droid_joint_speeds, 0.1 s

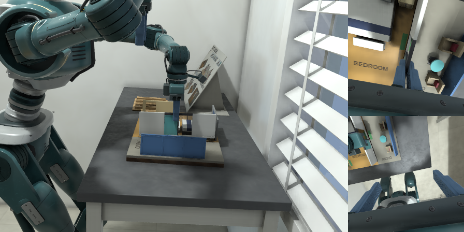R joints 110 41 -65 116 -57 115 -95, 316 -156 379, 0 0 -100, 0 -100 0, 110. L joints 85 22 -92 99 -98 86 -104, 435 36 103, 4 0 -100, -3 -100 0, 6. Torso joints 384. Base. Camera 371 -1150 487, 5 95 -31, 100 -3 7

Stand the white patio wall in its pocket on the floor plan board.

[0.00, 0.00, 0.00, 0.00, 0.00, 0.00, 0.00, 0.00, -0.03, -0.01, -0.02, -0.01, -0.03, -0.03, 0.00, 1.00, 0.000, 0.000, 0.000, 0.00]
